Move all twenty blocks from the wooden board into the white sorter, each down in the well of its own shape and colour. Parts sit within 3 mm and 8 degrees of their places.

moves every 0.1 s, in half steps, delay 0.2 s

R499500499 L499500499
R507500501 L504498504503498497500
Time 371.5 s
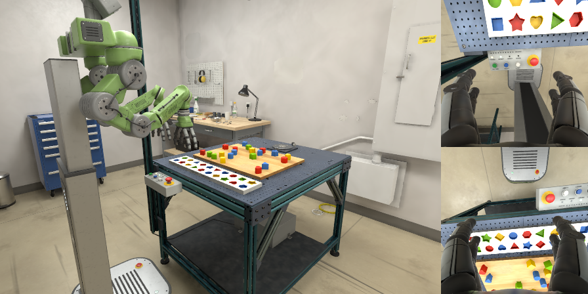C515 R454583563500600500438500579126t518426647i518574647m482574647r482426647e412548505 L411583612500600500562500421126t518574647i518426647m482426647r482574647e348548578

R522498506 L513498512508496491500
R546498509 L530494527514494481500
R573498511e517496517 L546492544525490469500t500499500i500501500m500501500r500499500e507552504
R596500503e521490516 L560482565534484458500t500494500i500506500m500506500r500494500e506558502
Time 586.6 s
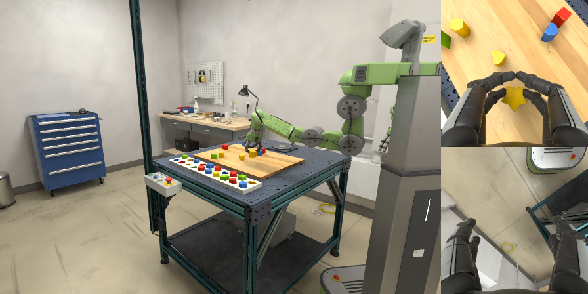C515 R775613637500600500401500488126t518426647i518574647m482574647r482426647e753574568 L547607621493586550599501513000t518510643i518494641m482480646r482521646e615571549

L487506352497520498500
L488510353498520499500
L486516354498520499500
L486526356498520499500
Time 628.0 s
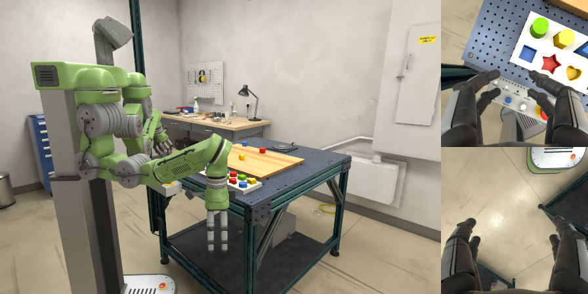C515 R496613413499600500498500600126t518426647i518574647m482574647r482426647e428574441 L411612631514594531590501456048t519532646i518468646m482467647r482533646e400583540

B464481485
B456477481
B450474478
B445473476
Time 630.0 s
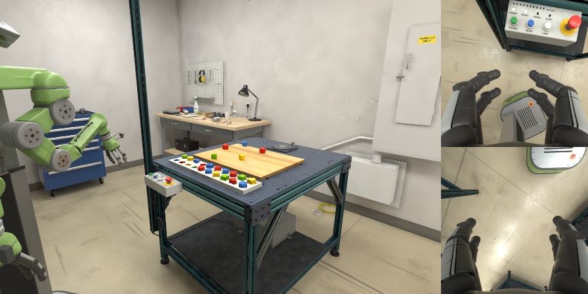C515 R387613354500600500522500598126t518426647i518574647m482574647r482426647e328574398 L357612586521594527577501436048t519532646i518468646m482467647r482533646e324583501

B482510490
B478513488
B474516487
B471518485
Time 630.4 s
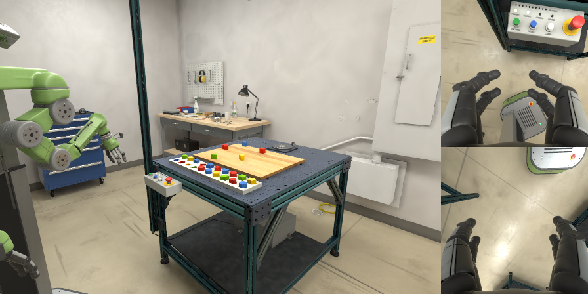C515 R379613356500600500524500597126t518426647i518574647m482574647r482426647e323574401 L354612589522594526575501434048t519532646i518468646m482467647r482533646e321583504

B468520483
B464522481
B461524479
B458527477
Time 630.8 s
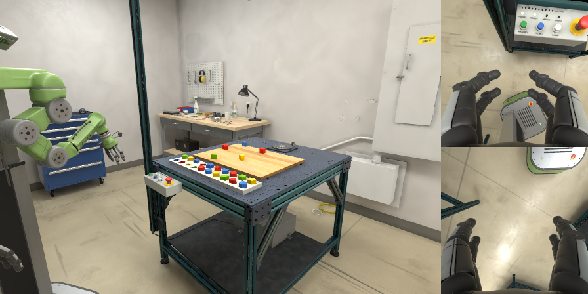C515 R361613365500600500529500596126t518426647i518574647m482574647r482426647e306574413 L348612598523594525572501430048t519532646i518468646m482467647r482533646e310583516

B455529476
B451530475
B449532473
B447534471
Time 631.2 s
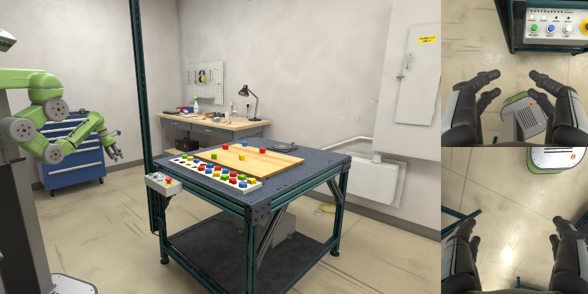C515 R337613376500600500536500593126t518426647i518574647m482574647r482426647e286574429 L342612610525594523567501425048t519532646i518468646m482467647r482533646e297583531

B445535470
B442536470
B441537469
B440538468
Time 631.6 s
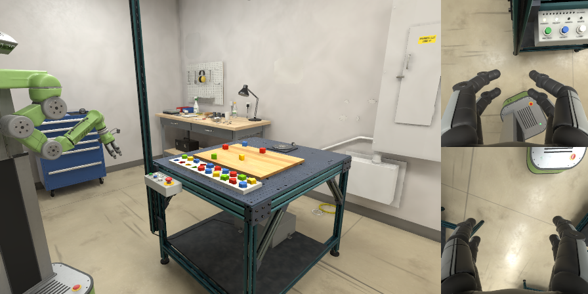C515 R310613393500600500544500590126t518426647i518574647m482574647r482426647e263574450 L334612626527594521560501420048t519532646i518468646m482467647r482533646e284583551

B439540467
B437541466
B436541466
B436541466
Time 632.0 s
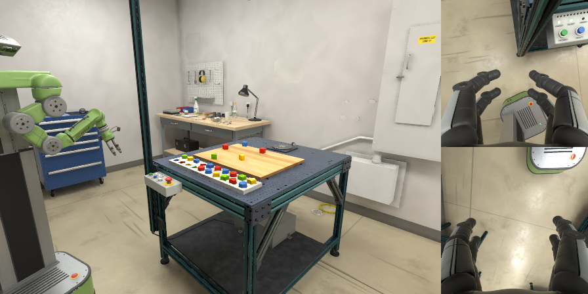C515 R281613415500600500553500585126t518426647i518574647m482574647r482426647e240574476 L328612644529594518552501414048t519532646i518468646m482467647r482533646e270583574

B435541465
B435541465
B436541466
B436541466
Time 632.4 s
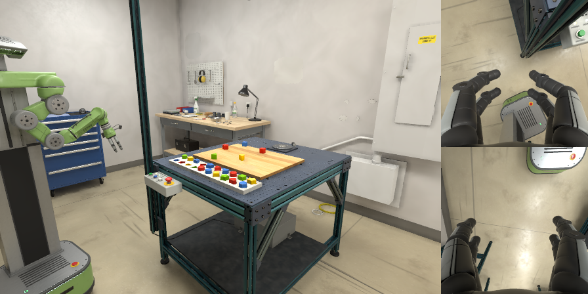C515 R256613437500600500560500580126t518426647i518574647m482574647r482426647e224574498 L324612661531594515544501410048t519532646i518468646m482467647r482533646e261583594

B436541466
B437540466
B439539467
B440538468
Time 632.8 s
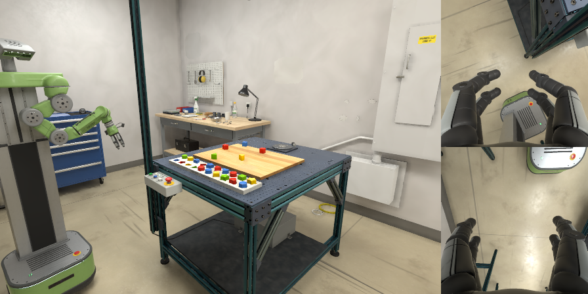C515 R228613469500600500569500573126t518426647i518574647m482574647r482426647e201574536 L321612684532594512533500406048t519532646i518468646m482467647r482533646e250583627

B442538469
B443536469
B446534471
B447533472
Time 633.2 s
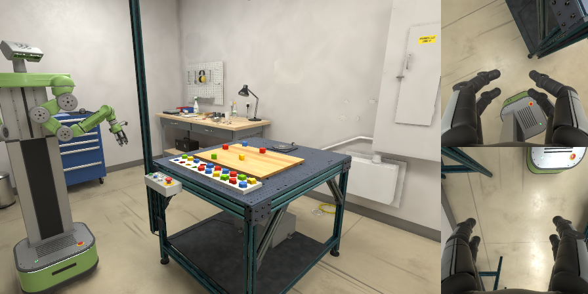C515 R208613497500600500575500566126t518426647i518574647m482574647r482426647e187574567 L321612702533594509524500403048t519532646i518468646m482467647r482533646e245583652

B450532473
B452530474
B455528476
B459526478
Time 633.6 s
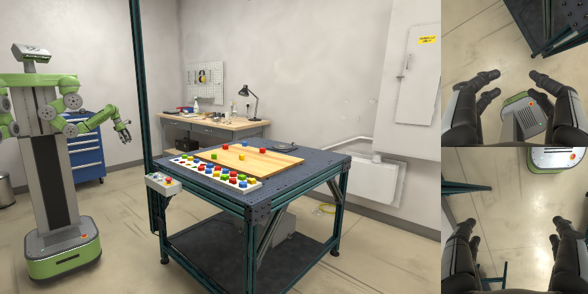C515 R193613522500600500580500559126t518426647i518574647m482574647r482426647e177574593 L322612718534594506516500401048t519532646i518468646m482467647r482533646e242583674

B462524480
B465522482
B468519483
B472517485
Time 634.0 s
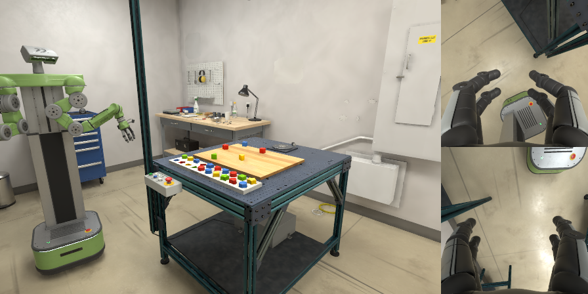C515 R183613543500600500584500554126t518426647i518574647m482574647r482426647e172574615 L323612730534594504510500401048t519532646i518468646m482467647r482533646e241583691

B475515487
B479513489
B484510491
B488508494
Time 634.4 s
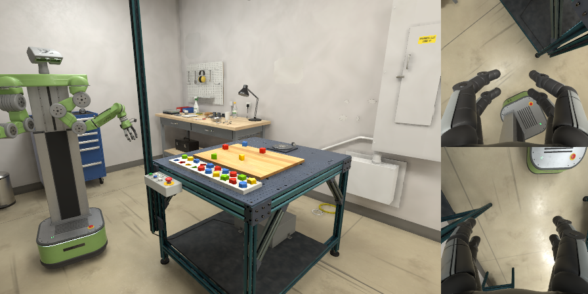C515 R176613556500600500586500551126t518426647i518574647m482574647r482426647e169574628 L325612737534594502506500400048t519532646i518468646m482467647r482533646e241583702

B491505496
B495503497
hold
B499504497
